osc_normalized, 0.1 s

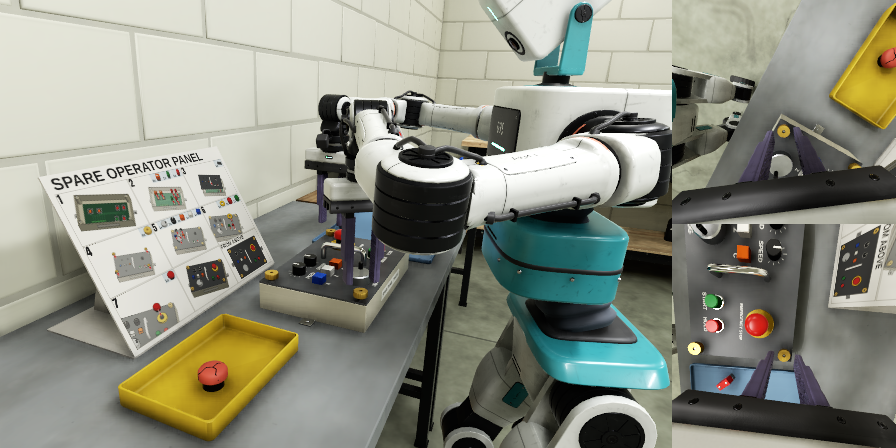R 468 -196 100, 0 0 -100, 95 -32 0, 37. L 372 126 99, 0 0 -100, 92 39 0, 36. Base. Camera 336 829 407, 11 -95 -30, -99 -13 3

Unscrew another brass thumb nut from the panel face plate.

[0.000, 0.000, -0.045, 0.000, 0.000, 0.000, 0.43, 0.001, 0.000, -0.045, 0.000, 0.000, 0.000, 0.44, 0.000, 0.000, 0.000]
